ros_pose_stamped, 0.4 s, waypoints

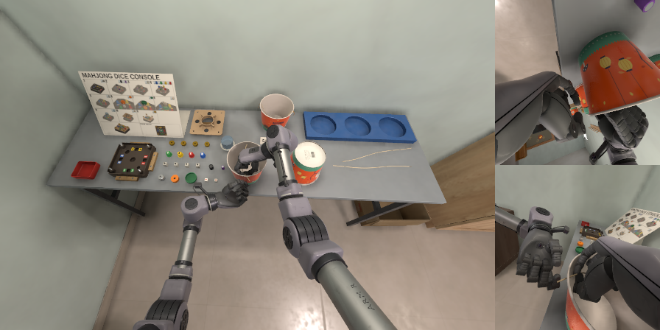R 544 18 906, -35 25 -90, 19 96 19, 0, tips 13 43 108, 21 49 110, 5 45 62, -12 43 55, -28 40 51. L 507 4 920, 50 -76 42, 0 48 88, 5, tips 16 -32 108, 22 -60 110, 5 -44 74, -11 -40 66, -27 -38 60. Base. Head 0 62. Camera 224 0 1596, 47 0 -88, 0 -100 0
right_pose: {position: {x: 0.5437, y: 0.0179, z: 0.9061}, orientation: {x: -0.078, y: -0.972, z: -0.114, w: 0.190}}
right_gripper: {position: 0.0000}
right_thumb: {thumb_x: 0.0134, thumb_y: 0.0431, thumb_z: 0.1083}
right_index: {index_x: 0.0210, index_y: 0.0490, index_z: 0.1096}
right_middle: {middle_x: 0.0050, middle_y: 0.0450, middle_z: 0.0624}
right_ring: {ring_x: -0.0118, ring_y: 0.0429, ring_z: 0.0554}
right_little: {little_x: -0.0277, little_y: 0.0400, little_z: 0.0507}
left_pose: {position: {x: 0.5066, y: 0.0043, z: 0.9204}, orientation: {x: 0.494, y: 0.221, z: 0.130, w: 0.831}}
left_gripper: {position: 0.0046}
left_thumb: {thumb_x: 0.0157, thumb_y: -0.0325, thumb_z: 0.1080}
left_index: {index_x: 0.0221, index_y: -0.0604, index_z: 0.1096}
left_middle: {middle_x: 0.0050, middle_y: -0.0437, middle_z: 0.0743}
left_ring: {ring_x: -0.0113, ring_y: -0.0399, ring_z: 0.0659}
left_little: {little_x: -0.0271, little_y: -0.0379, little_z: 0.0596}
base: {forward: 0.0000, left: 0.0000, turn_left: 0.000}
head: {pan: 0.001, tilt: 1.083}

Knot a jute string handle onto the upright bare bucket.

right_pose: {position: {x: 0.5443, y: 0.0188, z: 0.9061}, orientation: {x: -0.080, y: -0.972, z: -0.114, w: 0.191}}
right_thumb: {thumb_x: 0.0159, thumb_y: 0.0495, thumb_z: 0.1048}
right_index: {index_x: 0.0201, index_y: 0.0424, index_z: 0.1054}
right_middle: {middle_x: 0.0050, middle_y: 0.0448, middle_z: 0.0631}
right_ring: {ring_x: -0.0116, ring_y: 0.0422, ring_z: 0.0561}
right_little: {little_x: -0.0274, little_y: 0.0397, little_z: 0.0512}
left_pose: {position: {x: 0.5199, y: -0.0144, z: 0.9206}, orientation: {x: 0.469, y: 0.234, z: 0.149, w: 0.838}}
left_gripper: {position: 0.0044}
left_thumb: {thumb_x: 0.0158, thumb_y: -0.0325, thumb_z: 0.1080}
left_index: {index_x: 0.0222, index_y: -0.0605, index_z: 0.1095}
left_middle: {middle_x: 0.0050, middle_y: -0.0437, middle_z: 0.0744}
left_ring: {ring_x: -0.0114, ring_y: -0.0398, ring_z: 0.0659}
left_little: {little_x: -0.0272, little_y: -0.0380, little_z: 0.0600}
base: {forward: 0.0000, left: 0.0002, turn_left: 0.000}
